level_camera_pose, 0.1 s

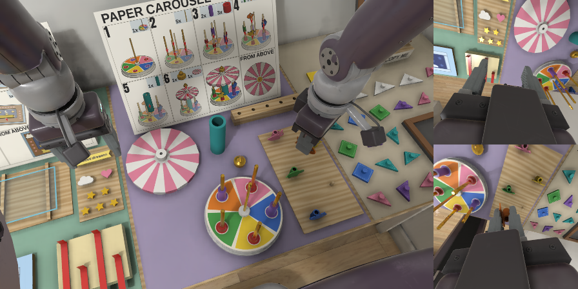R 175 501 307, 0 100 0, 67 0 74, 15. L -217 459 261, 0 100 0, 95 0 31, 66. Base. Camera 1469, 0 86 52, 100 0 0
R544625327500600500567500574015 L446615315500600500595500531066 B500500500

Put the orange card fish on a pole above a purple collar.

R540623327500600499579500562010
